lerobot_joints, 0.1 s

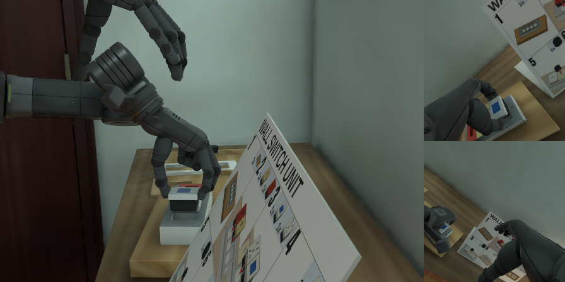R joints 134 45 -76 111 -87 102 -114, 435 -165 333, 0 0 -100, 100 0 0, 96, tips 15 -12 123, 21 106 124, 4 106 125, -13 107 122, -28 104 102. L joints 89 20 -68 112 50 -101 72, 495 3 112, 0 -2 -100, -99 12 0, 42, tips 14 -17 124, 24 -74 125, 6 -74 125, -10 -42 56, -22 -42 51. Torso joints 179. Base. Camera 508 -849 422, 4 97 -26, 100 -5 -3
{"right_j1.pos": 134.2, "right_j2.pos": 44.8, "right_j3.pos": -75.7, "right_j4.pos": 110.9, "right_j5.pos": -87.1, "right_j6.pos": 102.4, "right_j7.pos": -113.9, "right_grip.pos": 100, "right_thumb_x.pos": 15.0, "right_thumb_y.pos": -12.0, "right_thumb_z.pos": 123.1, "right_index_x.pos": 21.1, "right_index_y.pos": 105.7, "right_index_z.pos": 124.2, "right_middle_x.pos": 4.0, "right_middle_y.pos": 106.2, "right_middle_z.pos": 125.3, "right_ring_x.pos": -12.5, "right_ring_y.pos": 106.7, "right_ring_z.pos": 121.6, "right_little_x.pos": -28.2, "right_little_y.pos": 104.4, "right_little_z.pos": 102.2, "left_j1.pos": 89.4, "left_j2.pos": 20.0, "left_j3.pos": -68.0, "left_j4.pos": 111.8, "left_j5.pos": 49.9, "left_j6.pos": -101.3, "left_j7.pos": 72.4, "left_grip.pos": 44, "left_thumb_x.pos": 14.1, "left_thumb_y.pos": -16.7, "left_thumb_z.pos": 124.0, "left_index_x.pos": 23.9, "left_index_y.pos": -73.5, "left_index_z.pos": 124.9, "left_middle_x.pos": 5.9, "left_middle_y.pos": -73.8, "left_middle_z.pos": 125.2, "left_ring_x.pos": -10.5, "left_ring_y.pos": -42.5, "left_ring_z.pos": 56.3, "left_little_x.pos": -21.7, "left_little_y.pos": -41.5, "left_little_z.pos": 51.2, "t1.pos": 179.5, "forward.pos": 0.0, "left.pos": 0.0, "turn_left.pos": 0.0}

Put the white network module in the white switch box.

{"right_j1.pos": 134.2, "right_j2.pos": 44.8, "right_j3.pos": -75.7, "right_j4.pos": 110.9, "right_j5.pos": -87.1, "right_j6.pos": 102.4, "right_j7.pos": -113.9, "right_grip.pos": 100, "right_thumb_x.pos": 14.9, "right_thumb_y.pos": -11.9, "right_thumb_z.pos": 123.1, "right_index_x.pos": 21.1, "right_index_y.pos": 105.6, "right_index_z.pos": 124.3, "right_middle_x.pos": 3.9, "right_middle_y.pos": 106.2, "right_middle_z.pos": 125.3, "right_ring_x.pos": -12.6, "right_ring_y.pos": 106.7, "right_ring_z.pos": 121.6, "right_little_x.pos": -28.2, "right_little_y.pos": 104.3, "right_little_z.pos": 102.2, "left_j1.pos": 89.4, "left_j2.pos": 20.2, "left_j3.pos": -67.9, "left_j4.pos": 112.0, "left_j5.pos": 49.9, "left_j6.pos": -101.3, "left_j7.pos": 72.3, "left_grip.pos": 28, "left_thumb_x.pos": 14.8, "left_thumb_y.pos": -31.6, "left_thumb_z.pos": 121.4, "left_index_x.pos": 22.6, "left_index_y.pos": -66.2, "left_index_z.pos": 124.4, "left_middle_x.pos": 6.3, "left_middle_y.pos": -66.3, "left_middle_z.pos": 123.3, "left_ring_x.pos": -10.7, "left_ring_y.pos": -42.7, "left_ring_z.pos": 56.0, "left_little_x.pos": -21.2, "left_little_y.pos": -41.5, "left_little_z.pos": 51.0, "t1.pos": 179.5, "forward.pos": 0.0, "left.pos": 0.0, "turn_left.pos": 0.0}
